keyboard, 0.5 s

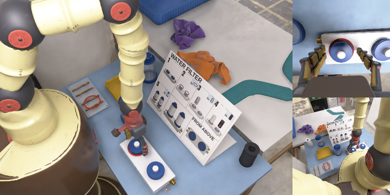R -105 1072 586, 0 100 0, 56 0 -83, 96. Camera 1134, -5 79 61, 100 6 0

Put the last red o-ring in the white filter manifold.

> a26 r97 w29 z3
